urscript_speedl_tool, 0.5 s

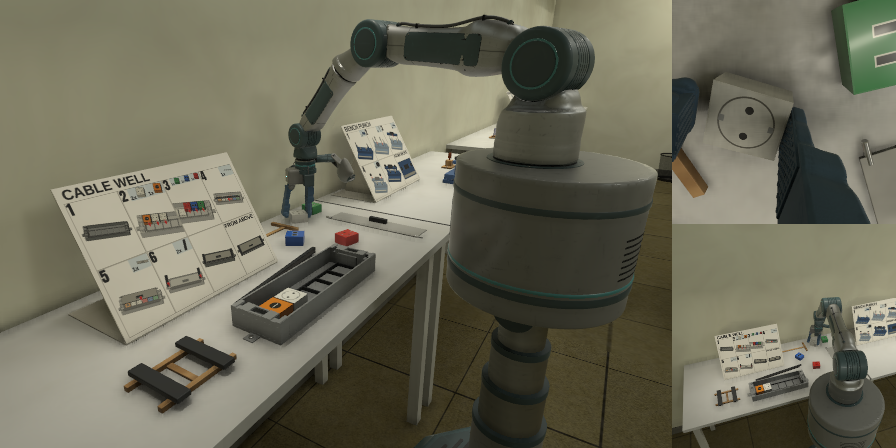R -95 445 1350, 0 100 0, 95 0 33, 59. Base. Camera 469, 0 34 94, 100 0 0

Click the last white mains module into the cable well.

speedl(in_tool([0.000, 0.001, 0.001, 0.00, 0.00, 0.00]), a=5)
rq_move(152)
set_base([0.000, 0.000, 0.000])
